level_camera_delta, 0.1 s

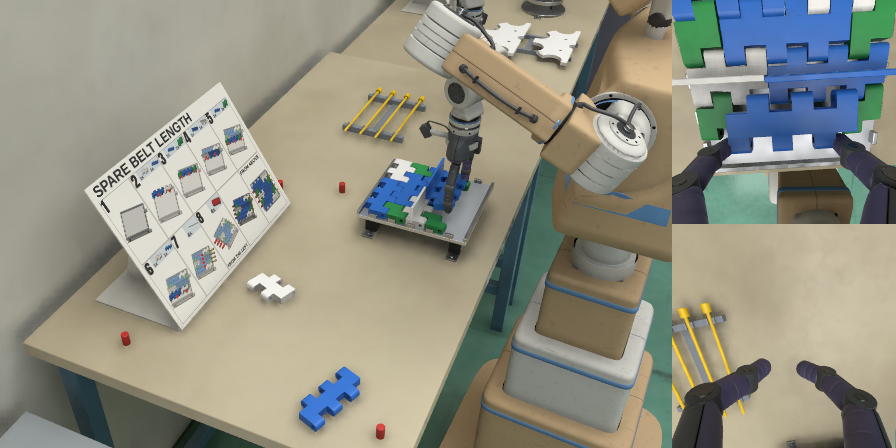R 303 828 1645, 0 100 0, 79 0 -62, 24, tips 0 -21 146, 0 20 146. L 244 875 1236, 1 100 2, 42 -2 91, 90, tips 0 53 146, 0 -53 147. Base. Camera 1830, 0 61 79, 100 0 0

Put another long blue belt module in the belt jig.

R500500500500500500501t500500500i500500500 L500503501501501500485t500472497i500540494
